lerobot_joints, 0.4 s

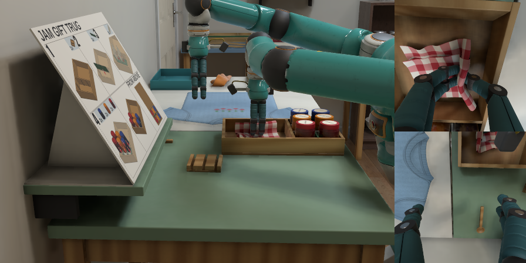R joints 123 70 -68 82 99 -103 -52, 591 -255 137, 1 -1 -100, -7 100 -1, 126, tips 0 -75 145, 12 73 147, -12 74 147. L joints 130 7 -74 68 -87 92 -1, 426 -208 28, 0 0 -100, -1 -100 0, 0, tips 0 8 144, 12 -8 145, -12 -7 145. Torso joints 307. Base. Camera 505 1112 427, 6 -95 -29, -100 -6 -1
{"right_j1.pos": 123.0, "right_j2.pos": 69.8, "right_j3.pos": -68.4, "right_j4.pos": 81.9, "right_j5.pos": 99.0, "right_j6.pos": -103.4, "right_j7.pos": -52.3, "right_grip.pos": 100, "right_thumb_x.pos": 0.0, "right_thumb_y.pos": -75.3, "right_thumb_z.pos": 145.4, "right_index_x.pos": 11.5, "right_index_y.pos": 73.3, "right_index_z.pos": 147.1, "right_middle_x.pos": -11.5, "right_middle_y.pos": 73.5, "right_middle_z.pos": 146.7, "left_j1.pos": 130.0, "left_j2.pos": 6.5, "left_j3.pos": -74.0, "left_j4.pos": 67.7, "left_j5.pos": -87.3, "left_j6.pos": 91.9, "left_j7.pos": -1.3, "left_grip.pos": 0, "left_thumb_x.pos": 0.0, "left_thumb_y.pos": 8.2, "left_thumb_z.pos": 143.7, "left_index_x.pos": 11.5, "left_index_y.pos": -8.3, "left_index_z.pos": 145.1, "left_middle_x.pos": -11.5, "left_middle_y.pos": -7.4, "left_middle_z.pos": 145.2, "t1.pos": 306.6, "forward.pos": 0.0, "left.pos": 0.0, "turn_left.pos": 0.0}

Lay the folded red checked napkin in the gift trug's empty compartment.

{"right_j1.pos": 123.0, "right_j2.pos": 69.8, "right_j3.pos": -68.4, "right_j4.pos": 81.9, "right_j5.pos": 99.0, "right_j6.pos": -103.4, "right_j7.pos": -52.3, "right_grip.pos": 100, "right_thumb_x.pos": 0.0, "right_thumb_y.pos": -75.5, "right_thumb_z.pos": 145.9, "right_index_x.pos": 11.5, "right_index_y.pos": 73.7, "right_index_z.pos": 147.0, "right_middle_x.pos": -11.5, "right_middle_y.pos": 73.9, "right_middle_z.pos": 146.6, "left_j1.pos": 129.9, "left_j2.pos": 6.7, "left_j3.pos": -73.9, "left_j4.pos": 67.9, "left_j5.pos": -87.4, "left_j6.pos": 91.8, "left_j7.pos": -1.2, "left_grip.pos": 11, "left_thumb_x.pos": 0.0, "left_thumb_y.pos": 16.9, "left_thumb_z.pos": 145.2, "left_index_x.pos": 11.5, "left_index_y.pos": -15.4, "left_index_z.pos": 146.3, "left_middle_x.pos": -11.5, "left_middle_y.pos": -15.8, "left_middle_z.pos": 146.4, "t1.pos": 306.6, "forward.pos": 0.0, "left.pos": -0.1, "turn_left.pos": 0.0}
